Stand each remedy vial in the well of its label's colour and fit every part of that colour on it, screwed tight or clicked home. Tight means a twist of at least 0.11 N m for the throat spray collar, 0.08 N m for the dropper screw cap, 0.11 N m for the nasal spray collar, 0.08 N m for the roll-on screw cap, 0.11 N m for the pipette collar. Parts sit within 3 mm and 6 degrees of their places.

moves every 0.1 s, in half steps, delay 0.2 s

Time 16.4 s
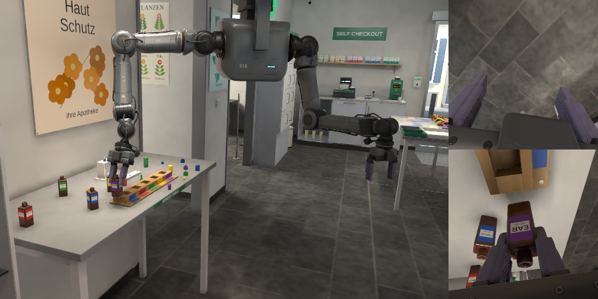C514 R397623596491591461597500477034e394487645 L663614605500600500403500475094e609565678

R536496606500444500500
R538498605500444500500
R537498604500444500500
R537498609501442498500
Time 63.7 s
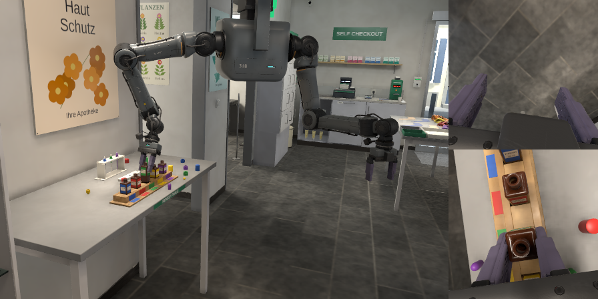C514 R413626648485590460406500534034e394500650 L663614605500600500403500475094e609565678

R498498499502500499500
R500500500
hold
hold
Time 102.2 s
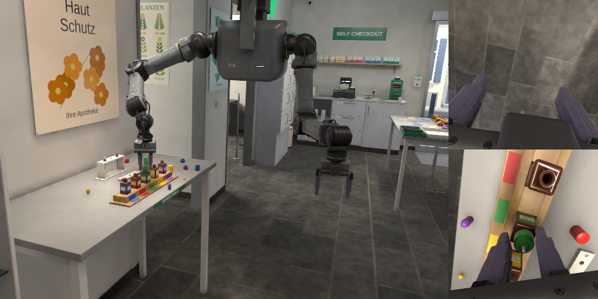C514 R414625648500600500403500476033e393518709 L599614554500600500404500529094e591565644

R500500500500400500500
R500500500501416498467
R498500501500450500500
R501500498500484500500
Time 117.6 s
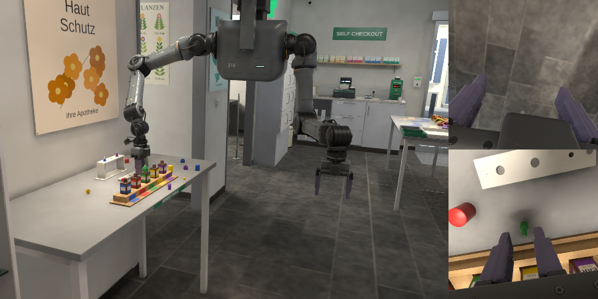C514 R402638673500600500535500594030e393513723 L599614554500600500404500529094e591565644

R498526499
R500516500
hold
hold
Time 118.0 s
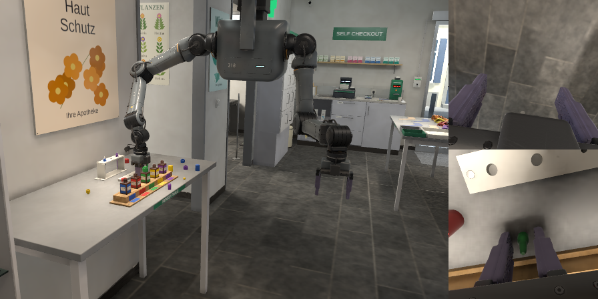C514 R403646673500600500535500594030e396520722 L599614554500600500404500529094e591565644

R500500500500500500470
hold
hold
hold
hold
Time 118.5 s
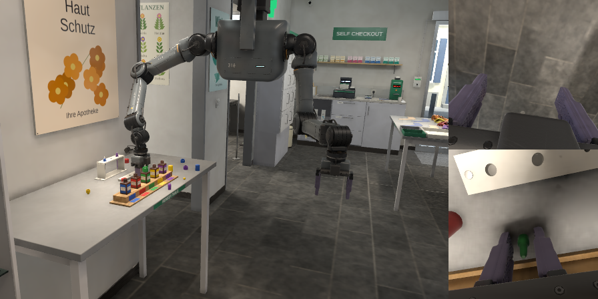C514 R403647673500600500535500593024e396520722 L599614554500600500404500529094e591565644

hold
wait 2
R501488496
R503474490
R508452479
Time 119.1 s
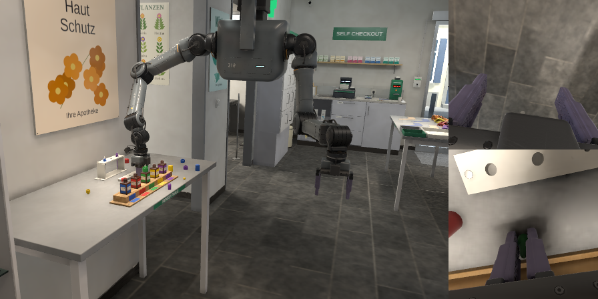C514 R403647673500600500536500593014e396520722 L599614554500600500404500529094e591565644

R513432468
R517420455
R521412448
R522408446
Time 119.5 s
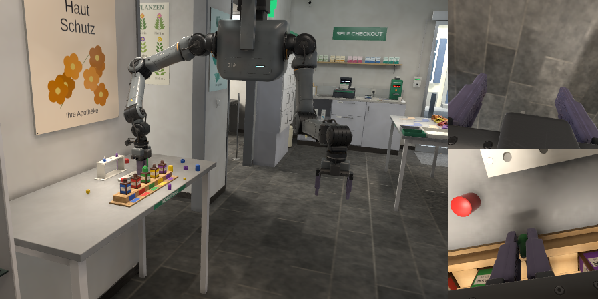C514 R406632666500600500535500594014e393513721 L599615554500600500404500529094e591565644

R522410446
R521418450
R520428454
R515454463
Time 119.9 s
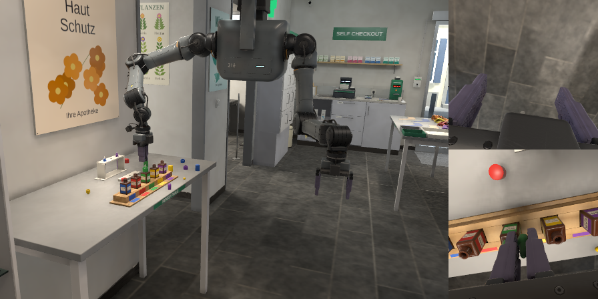C514 R410615656500600500535500594014e391510719 L599615554500600500404500529094e591565644

R512484472
R508520486
R504544495
R500544500
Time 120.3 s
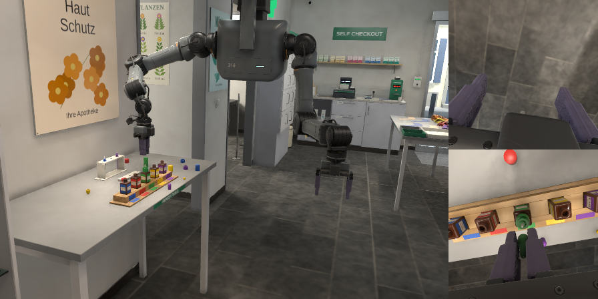C514 R413607648500600500535500594014e391512714 L599614554500600500404500529094e591565644

R500532500
R500518500
R500506500
hold
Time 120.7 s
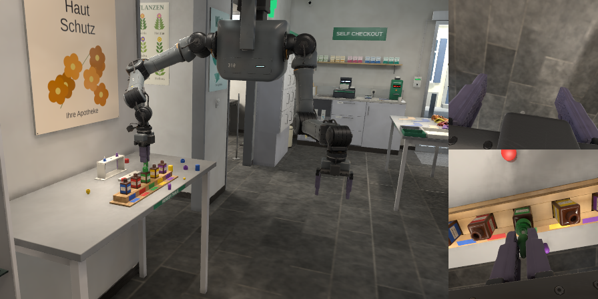C514 R413616648500600500536500593014e393517713 L599614554500600500404500529094e591565644

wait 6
R500502500
R500504500
R500508500
R500510500
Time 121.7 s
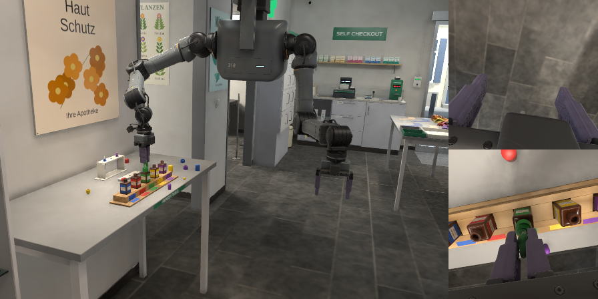C514 R413616648500600500535500594014e393517713 L599614554500600500404500529094e591565644

R500514500
R500516500
R500516500
R501518502
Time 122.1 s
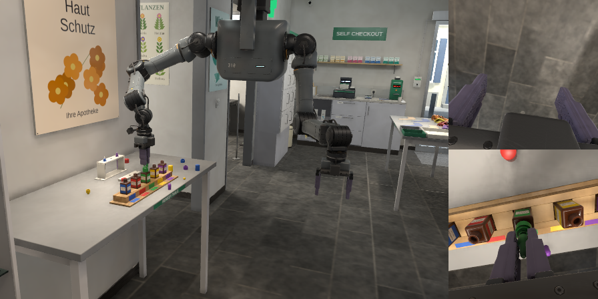C514 R413618648500600500535500593014e394519713 L599614554500600500404500529094e591565644

R501514502
hold
hold
R501506502
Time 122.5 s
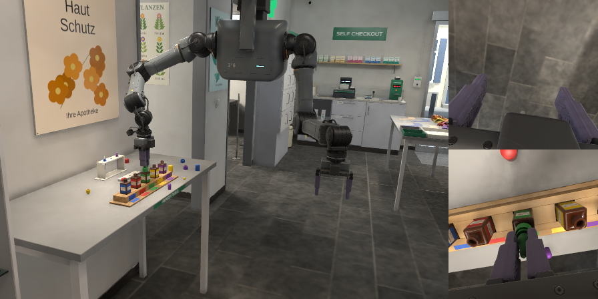C514 R413620648500600500535500594014e394519712 L599615554500600500404500529094e591565644

R501502502500500500514
R501500502500500500511
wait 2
R500498500500500500512
R500488500
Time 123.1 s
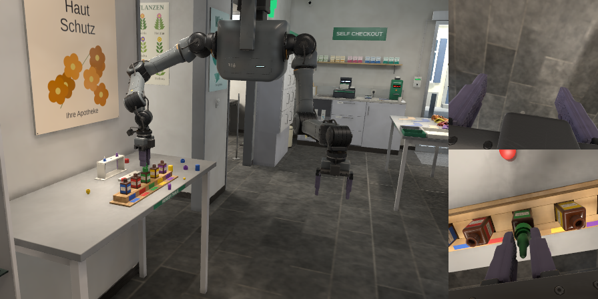C514 R413620648500600500535500594025e394519713 L599614554500600500404500529094e591565644

R500474500
R498456499
R497444503
R495454524
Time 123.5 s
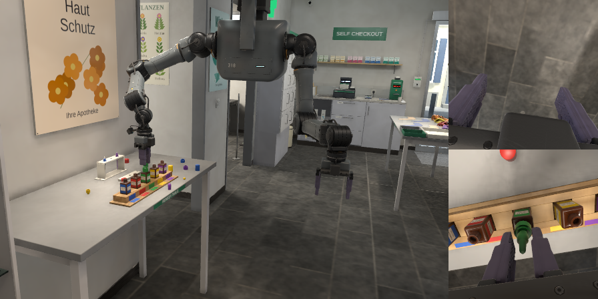C514 R413617648500600500535500594025e393518713 L599614554500600500404500529094e591565644

R492476550
R486500577
R479516594
R479522602
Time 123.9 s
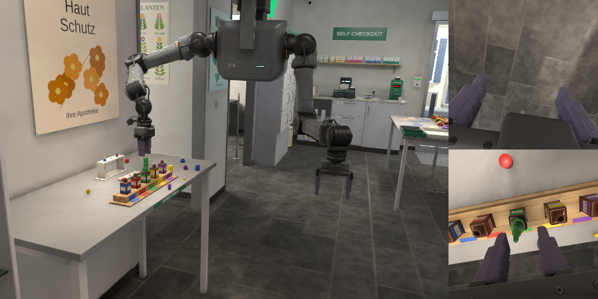C514 R412608654500600500535500594039e390508717 L599614554500600500404500529094e591565644

R479524602
R480526605
R478526604
R478524604
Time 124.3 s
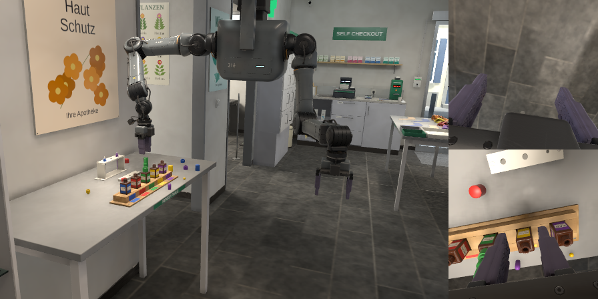C514 R407613678500600500535500594039e388485724 L599614554500600500404500529094e591565644

R479524602
R479526602
R478526604
R478526604
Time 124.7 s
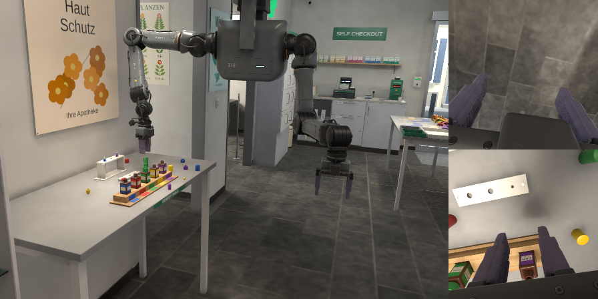C514 R402618701500600500535500594039e388477724 L599614554500600500404500529094e591565644

R479526602
R482528593
R486528579
R491526554
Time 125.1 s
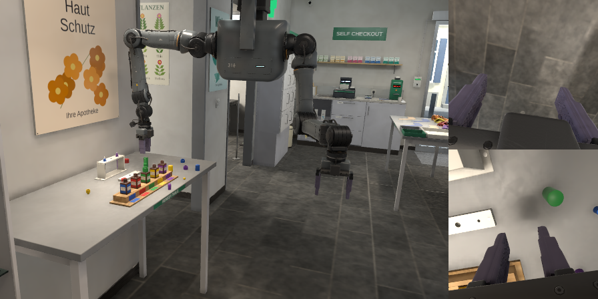C514 R398624722500600500535500594039e388479725 L599614554500600500404500529094e591565644

R497522526
R497512510
hold
hold
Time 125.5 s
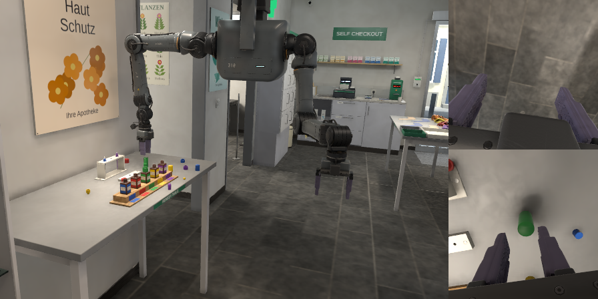C514 R396629734500600500535500594039e389484727 L599614554500600500404500529094e591565644

hold
R499512502
R501526504
R503544503
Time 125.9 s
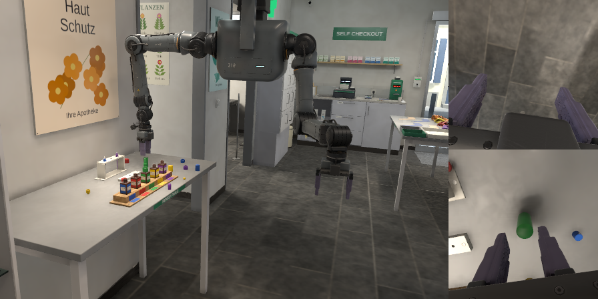C514 R395631735500600500535500594039e389486728 L599614554500600500404500529094e591565644

R502554501
R500544500
R500524500
R498510499
